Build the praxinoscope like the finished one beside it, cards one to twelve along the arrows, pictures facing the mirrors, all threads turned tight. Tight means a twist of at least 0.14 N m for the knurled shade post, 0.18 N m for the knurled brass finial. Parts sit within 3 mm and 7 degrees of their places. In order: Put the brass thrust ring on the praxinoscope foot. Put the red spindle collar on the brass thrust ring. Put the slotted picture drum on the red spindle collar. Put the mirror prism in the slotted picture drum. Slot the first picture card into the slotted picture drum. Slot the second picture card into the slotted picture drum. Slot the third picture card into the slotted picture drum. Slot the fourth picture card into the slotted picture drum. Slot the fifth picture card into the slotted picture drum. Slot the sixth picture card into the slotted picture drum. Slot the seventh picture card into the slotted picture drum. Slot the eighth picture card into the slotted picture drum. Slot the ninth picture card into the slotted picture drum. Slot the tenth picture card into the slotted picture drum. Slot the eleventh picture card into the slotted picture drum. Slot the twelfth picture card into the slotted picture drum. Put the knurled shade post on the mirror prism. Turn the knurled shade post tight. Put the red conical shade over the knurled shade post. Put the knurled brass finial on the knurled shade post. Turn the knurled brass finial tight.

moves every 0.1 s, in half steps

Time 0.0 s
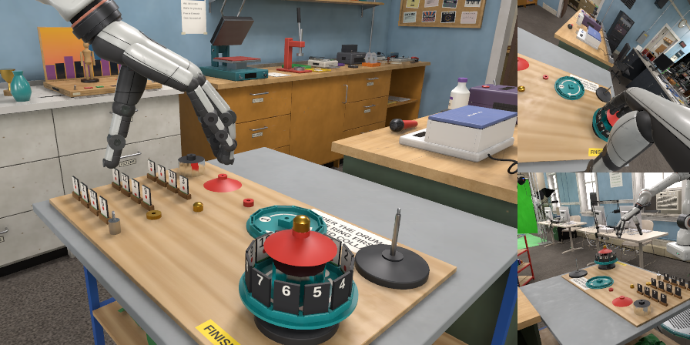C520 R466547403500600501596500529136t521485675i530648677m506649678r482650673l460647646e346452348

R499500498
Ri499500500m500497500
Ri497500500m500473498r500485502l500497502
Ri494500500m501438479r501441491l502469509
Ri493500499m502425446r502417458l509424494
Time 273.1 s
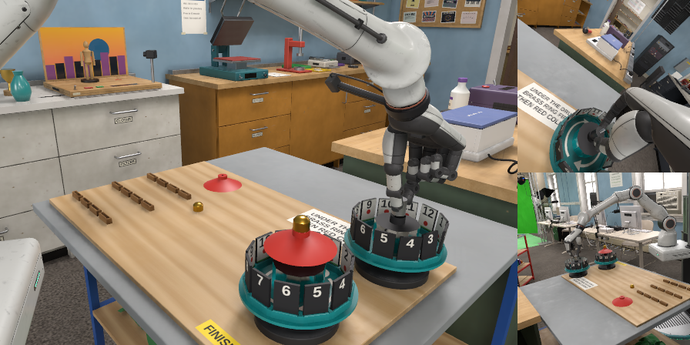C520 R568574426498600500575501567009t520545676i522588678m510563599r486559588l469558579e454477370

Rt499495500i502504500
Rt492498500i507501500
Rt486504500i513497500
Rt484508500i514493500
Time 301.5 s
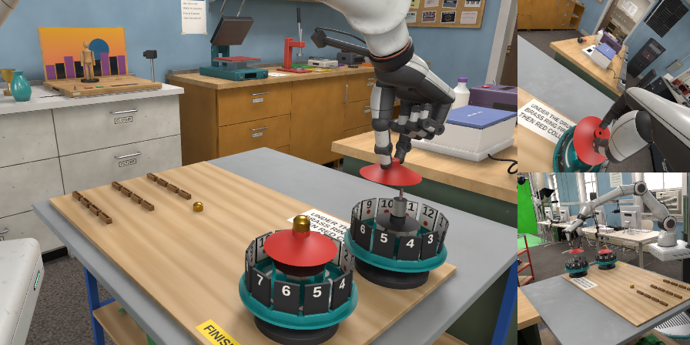C520 R564555431501600502576498565010t522544676i522586678m510564589r486561579l469559572e446470370

R523500470499496498500
R506510490
R497514499
R497508499
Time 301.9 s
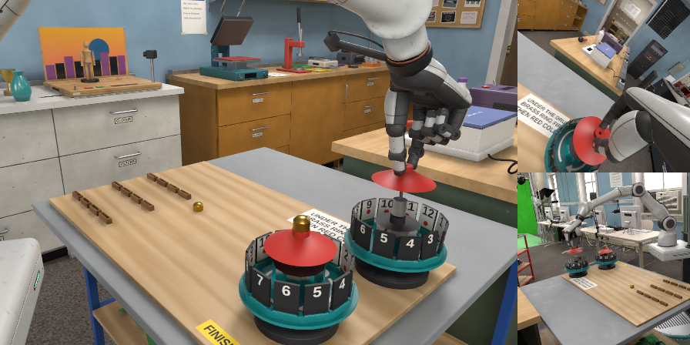C520 R567557427501600502575498566010t522544676i522586678m510564589r486561579l469559572e449472369

hold
R497500499
R497500499
hold
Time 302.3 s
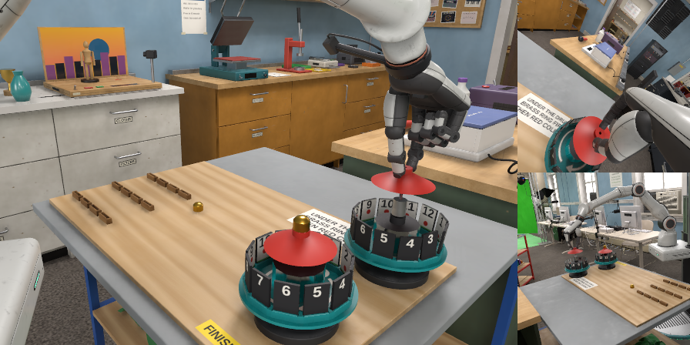C520 R567558427502600501575498566010t522544676i522586678m510564589r486561579l469559572e449472369

R499500498
hold
hold
R499498498500498500500
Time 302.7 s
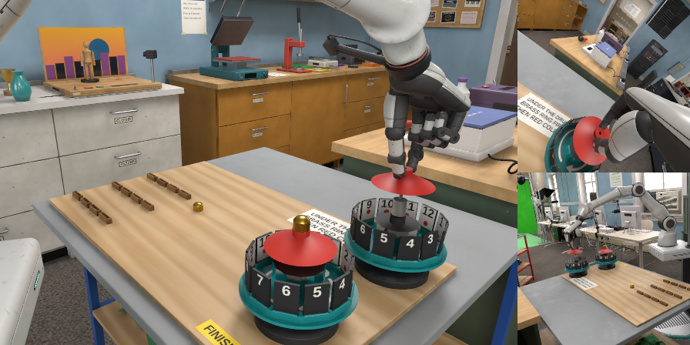C520 R567558427502600501575498566010t522544676i522586678m510564589r486561579l469559572e449472369

hold
hold
hold
R496500497
R496504497
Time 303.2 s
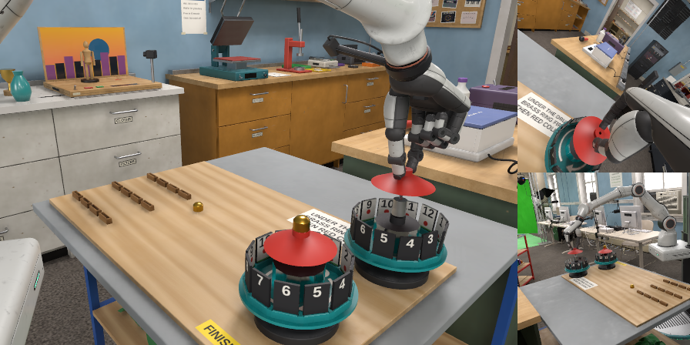C520 R567559427501600501575498567010t522544676i522586678m510564589r486561579l469559572e449472369

R496508497
R497508499
R497508499
R497508499501500497500
